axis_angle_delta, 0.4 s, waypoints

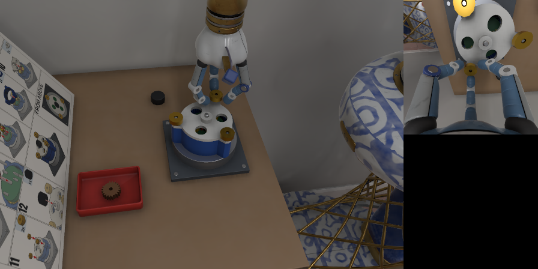R 437 -95 98, 0 0 -100, 84 -54 0, 31, tips 0 -23 146, 21 12 147, -20 12 146. Base. Camera 568 404 565, -14 -64 -75, -99 16 5

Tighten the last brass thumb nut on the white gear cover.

position: 0.0 0.0 0.0; rotation: 0.00 0.00 1.00 54.7; gripper: 3.1; index: 0.1 0.0 0.0; middle: 0.0 0.0 0.0
base: 0.0 0.0 0.0
